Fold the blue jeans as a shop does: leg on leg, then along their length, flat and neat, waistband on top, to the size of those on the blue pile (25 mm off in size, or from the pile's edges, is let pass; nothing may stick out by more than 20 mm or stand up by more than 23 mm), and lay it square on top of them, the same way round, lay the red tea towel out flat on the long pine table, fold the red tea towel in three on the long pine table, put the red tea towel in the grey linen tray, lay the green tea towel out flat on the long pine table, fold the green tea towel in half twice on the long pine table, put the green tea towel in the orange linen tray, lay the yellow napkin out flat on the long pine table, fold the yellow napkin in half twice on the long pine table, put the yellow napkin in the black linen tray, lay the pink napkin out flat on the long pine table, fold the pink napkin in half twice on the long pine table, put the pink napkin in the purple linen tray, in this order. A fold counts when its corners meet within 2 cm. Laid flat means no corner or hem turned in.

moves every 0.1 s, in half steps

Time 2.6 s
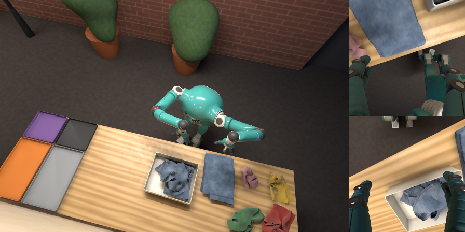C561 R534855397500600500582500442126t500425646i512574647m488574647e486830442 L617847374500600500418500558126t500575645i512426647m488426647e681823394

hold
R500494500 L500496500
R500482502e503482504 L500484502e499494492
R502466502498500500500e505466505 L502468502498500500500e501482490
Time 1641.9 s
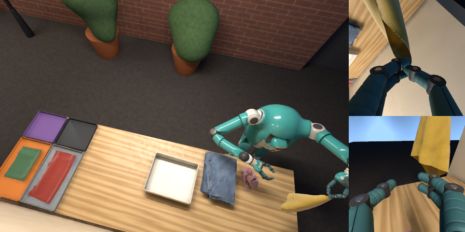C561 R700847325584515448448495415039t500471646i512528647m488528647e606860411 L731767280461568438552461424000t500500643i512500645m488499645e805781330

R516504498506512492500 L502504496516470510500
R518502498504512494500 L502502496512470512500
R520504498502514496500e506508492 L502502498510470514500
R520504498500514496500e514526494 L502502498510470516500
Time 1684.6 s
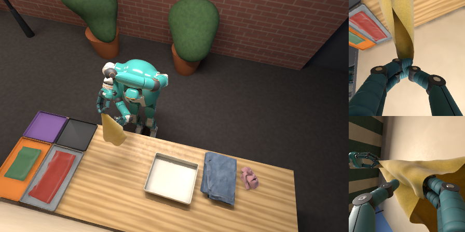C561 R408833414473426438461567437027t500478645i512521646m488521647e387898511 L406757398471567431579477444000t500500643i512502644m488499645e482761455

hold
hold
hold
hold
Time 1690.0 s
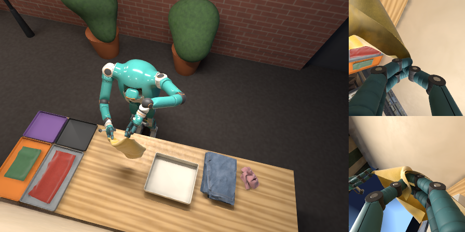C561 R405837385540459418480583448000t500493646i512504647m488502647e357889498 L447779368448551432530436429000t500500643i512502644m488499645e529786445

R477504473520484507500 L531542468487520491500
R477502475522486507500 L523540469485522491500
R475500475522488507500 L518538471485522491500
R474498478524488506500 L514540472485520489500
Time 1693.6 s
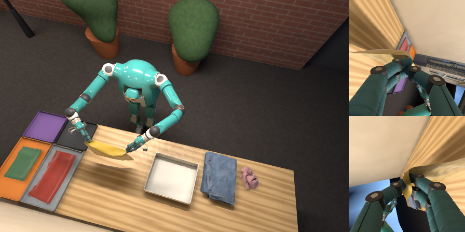C561 R369822375555537425478593530000t500494646i512504647m488501646e332846478 L440819359421547460458412479000t500499643i512502644m488499645e530815438

hold
hold
hold
hold
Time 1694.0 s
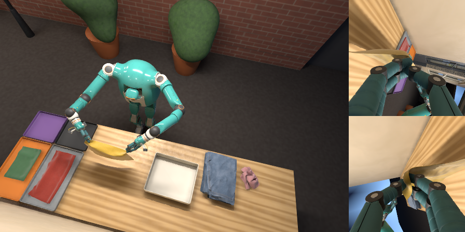C561 R369822375555537425478593530000t500494646i512504647m488501646e332846478 L440819359421547460458412479000t500499643i512502644m488499645e530815438

hold
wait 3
R496502493 L496504491
R492506483 L492508477
R489510472 L488512462
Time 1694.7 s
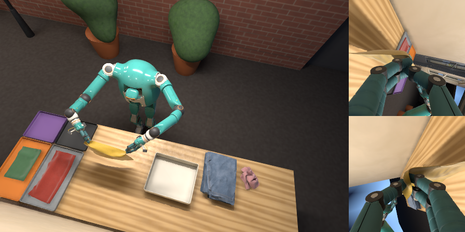C561 R368822373555537426478593530000t500494646i512504647m488501646e333845477 L439820356421547460458412479000t500499643i512502644m488499645e528816437

R485514465 L486516452
R482518461 L485520446
R480522462 L484524444
R484526467 L486530450
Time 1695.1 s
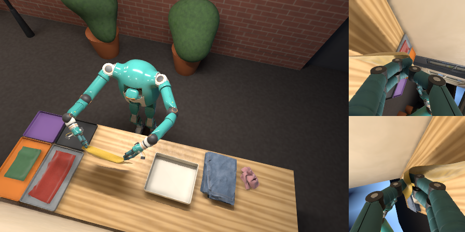C561 R365826365556537426478593530000t500494646i512504647m488501646e336842473 L436824345421547461458412479000t500499643i512502644m488499645e515817432

R486530475 L487536462
R487532483 L491538471
R489534488 L495540481
R493540496 L500542490
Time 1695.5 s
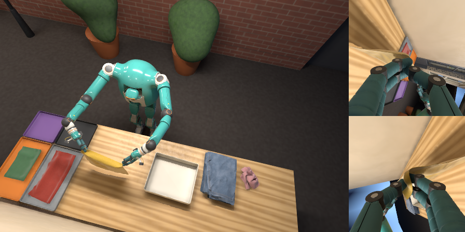C561 R362833361556537426478593530000t500494646i512504647m488501646e338842472 L434833339421547461458412479000t500499643i512502644m488499645e506820430

R497544503 L501544498498500499500
R499546513502500501500 L504548509497500497500
R499548523e495542520 L509550518
R501546529 L508548525499502496500
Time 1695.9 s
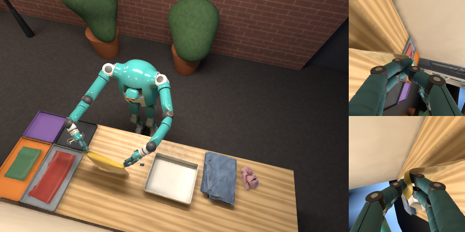C561 R362843363555538426477592530000t500494646i512504647m488501646e337849475 L435843340422548460457412480000t500499643i512502644m488499645e510826431

R503542530502500501500 L507542529
R503536530 L511540534499502496500
R504536532502498501500 L514538540499502496500
R506538533502498501500 L515536544499502496500
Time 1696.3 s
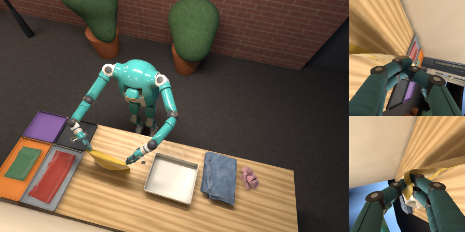C561 R363852370555540427476592532000t500494646i512504647m488501646e335857482 L436852347422549461454413481000t500499643i512502644m488499645e520831434

R506536533502498501500 L513534544497502497500
R507534535 L513534544497504497500
R507532537502500501500 L513534544499504494500
R509534537503498503500 L513534544499504494500
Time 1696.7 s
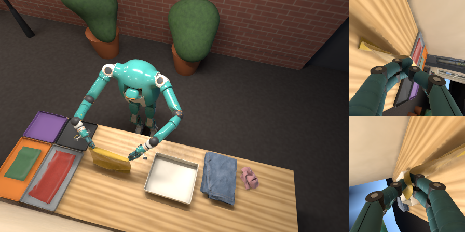C561 R365859377555541428475591533000t500494646i512504647m488501646e332865488 L439860357423551461451414484000t500499643i512502644m488499645e529834439

R509534535503498503500 L513534544499502494500
R508534533 L515536544499502494500e535498518
R508534533502498501500 L513534542499504494500e533496517
R506534533505498503500 L511534543499504494500
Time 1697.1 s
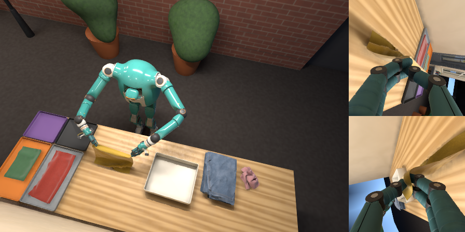C561 R367867385555544429473590534000t500494646i512504647m488501646e331870495 L441867367424553462448416486000t500499643i512502644m488499645e537834443

R505534536e499524529 L509536545499504494500
R505532538502498501500e500526533 L511530543497504495500
R506534540502498501500 L513530542497504495500
R506536540503498503500 L513536544499504494500
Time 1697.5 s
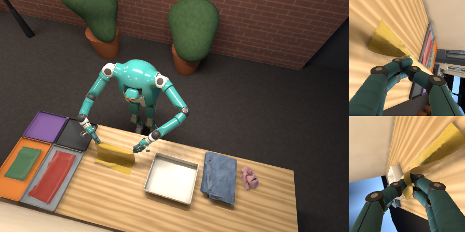C561 R368875393555546431471589536000t500494646i512504647m488501646e330876502 L443874376426556463444418489000t500499643i512502644m488499645e543835446

R507532537503498503500 L514532542499502494500
R509532535 L514536542499502494500
R509532535502498501500 L514536542499504494500
R505534536505498503500 L513534542499504494500
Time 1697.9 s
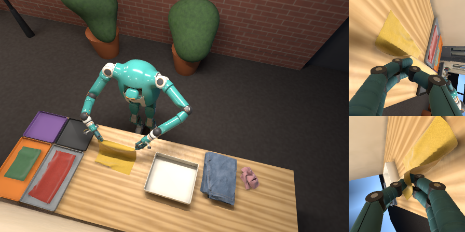C561 R370882401555548432469588537000t500494646i512504647m488501646e329880510 L446882386427558464441420491000t500499643i512502644m488499645e547835450

R503534538 L510530541496504493500
R505534538503500503500 L510530541
R507534537503498503500 L510532541499502494500
R510532539502498501500 L514534542498504492500
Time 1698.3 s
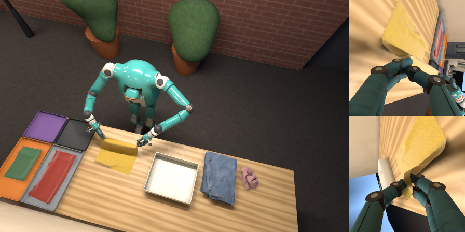C561 R372889409555551434466586539000t500494646i512503647m488501646e329883518 L447889395428560465437422494000t500499643i512502644m488499645e551836454

R510532539504498501500 L515534544498504492500
R510532541505498503500e507516535 L515532544498504492500
R511530543 L514532542
R511532543502500501500 L514532542497502495500
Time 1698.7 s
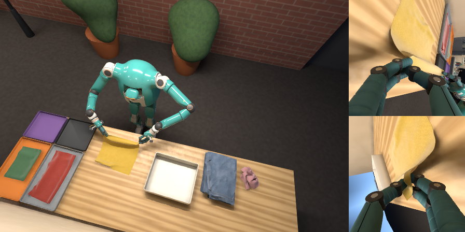C561 R374896418555553436465585540000t500494646i512503647m488501646e330887526 L450896404430563466434425497000t500499643i512502644m488499645e554838458

R511536543503498503500 L513532542496504493500
R508534541503498503500 L513528542498504492500
R508532541 L515528544499502494500e515510521
R510530541502500501500 L513530546e516512523
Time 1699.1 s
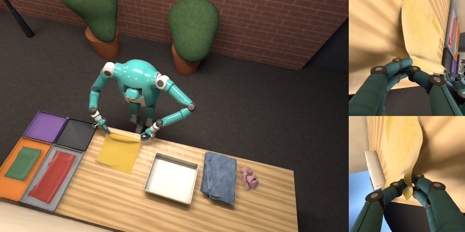C561 R377903427555555437463583541000t500494646i512503647m488501646e331889535 L453902414432565466431428500000t500499643i512502644m488499645e557841462

R511528543 L513530546499502496500e514518525
R508524539502498501500 L512524540e513518526
R506522533 L511522534499500496500e510514522
R504514524 L506518525499500496500e506510515
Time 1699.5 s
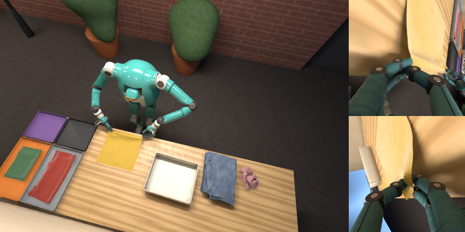C561 R379909436555557438462582542000t500494646i512503647m488501646e332890543 L455908423433566466429429502000t500499643i512502644m488499645e560845468

R500508516 L504514516e504510509
R500504508
R499502502 L502504501
hold
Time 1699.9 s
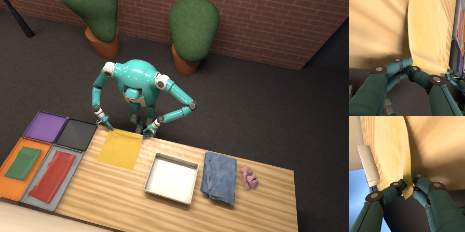C561 R379910438555557439462582542000t500494646i512503647m488501646e332890546 L455910425434567466429430502000t500499643i512502644m488499645e561847469

hold
R499502502 L500502500
R501504506 L501504504
R503504512 L500508510
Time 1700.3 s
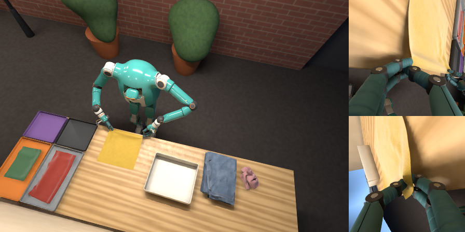C561 R379910439555557439462582542000t500494646i512503647m488501646e332890547 L455910426434567466429430502000t500499643i512502644m488499645e561847469

R502504516 L501508514
R502506516 L504510516
R504506516 L504510517
R506506517 L504510517
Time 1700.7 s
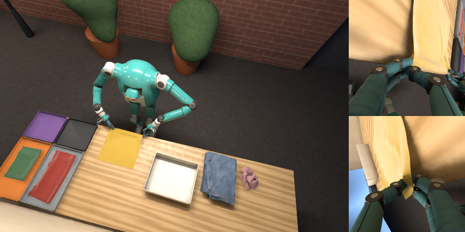C561 R380911442555557439462582542000t500494646i512503647m488501646e333890550 L456912429434567466428430502000t500499643i512502644m488499645e561849472

R504506517 L502510516
R504506517 L502510516
R504506517 L502510516
R503506514 L503508514
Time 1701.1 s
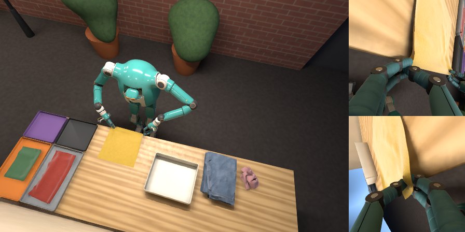C561 R381912446555557438462582542000t500494646i512503647m488501646e333890554 L456914433434567466428430502000t500499643i512502644m488499645e562852474

R502506510 L502504510
R501504506 L501502504
hold
hold
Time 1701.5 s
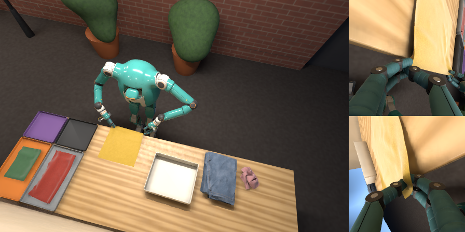C561 R382913447555557439462582542000t500494646i512503647m488501646e334890556 L456915434434567466428430502000t500499643i512502644m488499645e562852475

hold
L504504501t500484489i500511493m500512493
L508508500t500500497i500496498m500498498
L512512499t500517501i500483501m500485501e505504511
L512512499t500523503i500476503m500479502e506508515
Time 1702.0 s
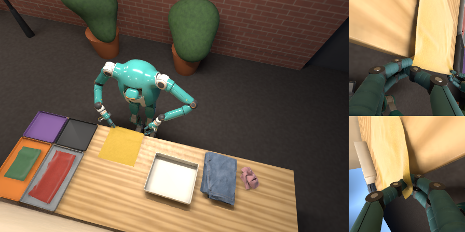C561 R382913447555557439462582542000t500494646i512503647m488501646e334890555 L458917434434567466428430502000t500501641i512501642m488495644e563853477

L508508500t500526504i500473504e503508514
L504504499t500523503i500476503m500488502e502506510
L500504500t500509501i500491501e501506506
Lt500501500i500498500e500504502
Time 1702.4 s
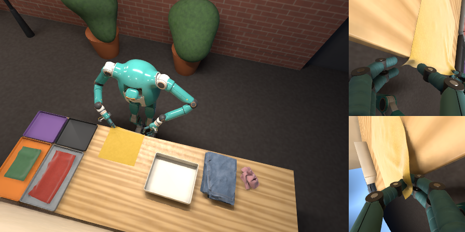C561 R382913447555557439462582542000t500494646i512503647m488501646e334890556 L459918434434567466428430502037t500529645i512473647m488477647e563854479

Lt500497500i500502500m500499500
L500498500
hold
hold
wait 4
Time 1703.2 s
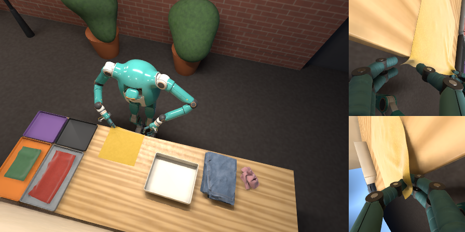C561 R382913447555557439462582542000t500494646i512503647m488501646e334890556 L459918434434567466428430502033t500526645i512475647m488476647e563854479

R503494495t500527483i500480489m500481489
R506488492t500517489i500489493m500490493
R508486492t500497497i500507498m500509499 L502496500
R507488494t500483500i500519500m500518500 L506494500
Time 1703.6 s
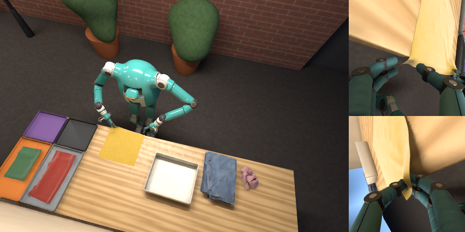C561 R383911446555557439462582542000t500492644i512506645m488505645e334891554 L459918434434567466428430502033t500526645i512475647m488476647e564854479

R500494502t500480501i500521501m500522501 L509490502
R494500508t500483501i500517501m500519501 L511488503
R487504514t500493500i500507500m500510500 L512486505
R484504518m500504500 L512484505
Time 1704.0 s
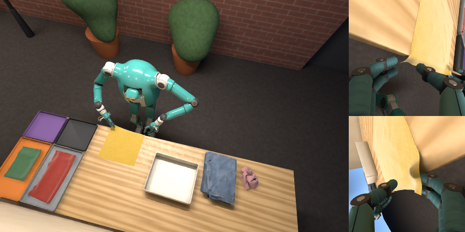C561 R381911448555557439462582543033t500474645i512525646m488525646e333890555 L462915435434567466428430502033t500526645i512475647m488476647e565850480

R481502523 L512482505
R478502526 L514482505
R476500527 L511484503500502500500
R476498527 L509486502
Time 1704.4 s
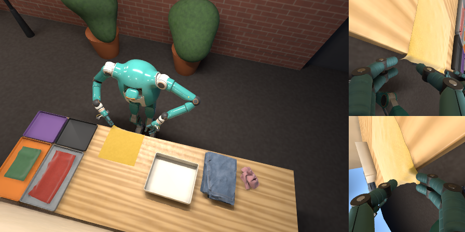C561 R376911453555557439462582542034t500474646i512525646m488525646e331887562 L464911436434567467428430502033t500526645i512475647m488476647e568845480

R483498516 L504492501
hold
R500500500 L500500500
hold
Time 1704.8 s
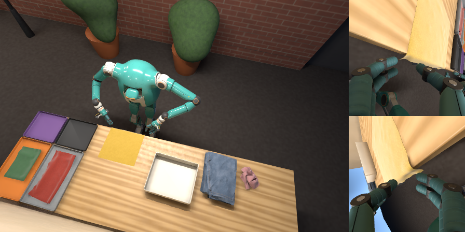C561 R375911455555557439462582542034t500474646i512525646m488525646e330885564 L465910436434567467428430502033t500526645i512475647m488476647e568844481

hold
hold
hold
hold
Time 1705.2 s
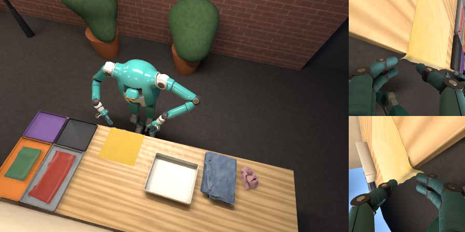C561 R375911455555557439462582542034t500474646i512525646m488525646e330885564 L465910436434567467428430502033t500526645i512475647m488476647e568844481

hold
hold
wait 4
R498494500499496504500t500496500i500505500m500505500 L500494500498502499500t500504500i500496500m500496500
R498488499498492509500t500487500i500513500m500513500 L500488500495506495500t500512500i500488500m500487500
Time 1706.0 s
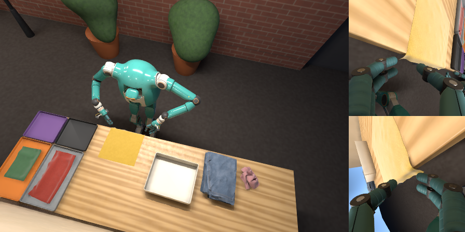C561 R375910455555558439459582541038t500472646i512527646m488527646e329885564 L465910436434567467428431504037t500528645i512473647m488474647e568843480

R498482499497488511500t500485500i500516500m500515500 L498482499492510492500t500516500i500484500m500484500
R498476499494484516500t500488500i500512500 L495476497491514490500
R496468499491480521500 L495468495488518486500
R493464498491478523500m500503500 L493462496486522485500
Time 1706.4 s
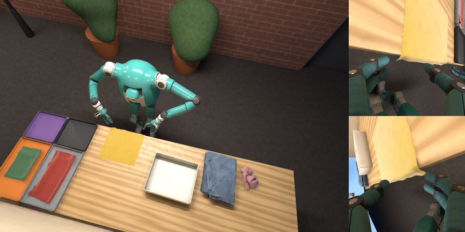C561 R374905455554562443444577531065t500458646i512540647m488540646e324881560 L464904435436570469423438518065t500542645i512460647m488460647e567838477

R495464495492476525500 L490462494484522483500i500499500
R499468494490476525500 L488464493484522483500
R500472494490474525500 L488470493484524483500
R498476492492474525500 L487476491485524483500
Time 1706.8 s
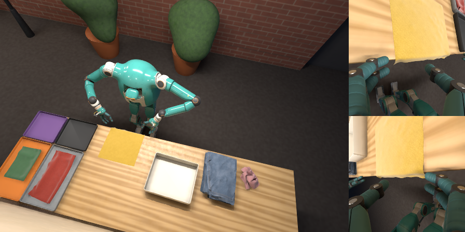C561 R373898454552568448426566513066t500458646i512541647m488541646e317875553 L461897434440574470421452539066t500542645i512459647m488460647e565832471

R498480490492476525500 L489482490485522483500
R500484490490476525500 L489486490484522485500
R500492490490474525500 L489494490484522485500
R500496490490474525500 L486498487485522483500
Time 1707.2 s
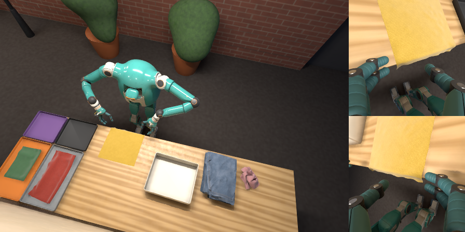C561 R373895452548574453414551494066t500458646i512541647m488541646e312870545 L459894431444578471424467556066t500542645i512459647m488460647e562830466

R499498486492476525500 L486498485485522483500e478498468
R499498480492476525500 L485498481484522483500
R500500475490476525500 L484498477484522483500
R501498471490476525500 L486496475484522483500
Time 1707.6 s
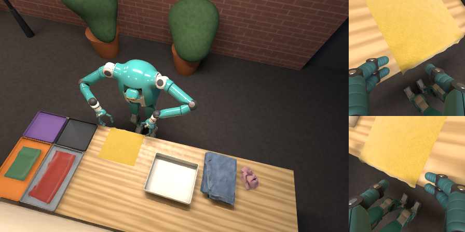C561 R373895447541579455409533475066t500458646i512541647m488541646e310867536 L456894427450581471432484571066t500542645i512459647m488460647e557831459

R501500469490476525500 L487498472485522483500
R502498465489476523500 L486500468485522483500
R501498461492476525500 L484502467484522485500
R500500459492476525500 L483502465484522485500
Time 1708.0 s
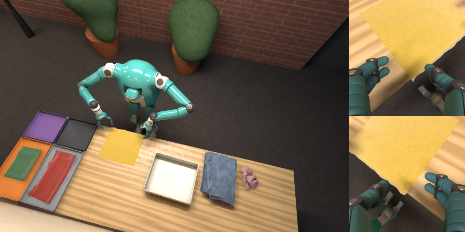C561 R373895439534583456411514456066t500458646i512541647m488541646e310864525 L453894420454584469444500583066t500542645i512459647m488460647e552831454

R498500457490476525500e511494452 L482502461484522483500
R497500453490474525500 L481500457484522483500
R498500449490474525500 L481500455484522483500
R499500447490476525500 L479500456484522483500
